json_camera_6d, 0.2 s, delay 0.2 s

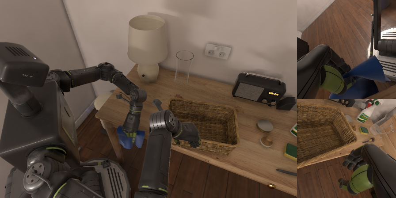R 141 167 715, 2 69 73, 95 -24 20, 30, tips 14 25 124, 21 69 125, 4 70 125, -13 70 122, -27 72 109. L -100 183 943, 2 68 73, 39 -68 62, 1, tips 21 -29 123, 21 -47 125, 4 -43 124, -12 -47 121, -28 -88 110. Camera 863, -3 -68 -73
{"right": {"position": [0.141, 0.167, 0.715], "rotation": [-0.315, -0.686, 0.656, 0.949, -0.243, 0.202], "gripper": 0.030, "thumb": [0.014, 0.025, 0.124], "index": [0.021, 0.069, 0.125], "middle": [0.004, 0.070, 0.125], "ring": [-0.013, 0.070, 0.122], "little": [-0.027, 0.072, 0.109]}, "left": {"position": [-0.100, 0.183, 0.943], "rotation": [-0.921, -0.276, 0.274, 0.388, -0.681, 0.620], "gripper": 0.001, "thumb": [0.021, -0.029, 0.123], "index": [0.021, -0.047, 0.125], "middle": [0.004, -0.043, 0.124], "ring": [-0.012, -0.047, 0.121], "little": [-0.028, -0.088, 0.110]}}

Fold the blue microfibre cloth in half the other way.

{"right": {"position": [0.141, 0.167, 0.715], "rotation": [-0.315, -0.686, 0.656, 0.949, -0.243, 0.201], "gripper": 0.030, "thumb": [0.015, 0.025, 0.124], "index": [0.021, 0.070, 0.125], "middle": [0.004, 0.070, 0.125], "ring": [-0.013, 0.070, 0.122], "little": [-0.027, 0.072, 0.109]}, "left": {"position": [-0.098, 0.184, 0.949], "rotation": [-0.921, -0.275, 0.276, 0.389, -0.682, 0.619], "gripper": 0.000, "thumb": [0.019, -0.065, 0.106], "index": [0.018, -0.025, 0.113], "middle": [0.005, -0.036, 0.118], "ring": [-0.012, -0.048, 0.121], "little": [-0.028, -0.089, 0.110]}}
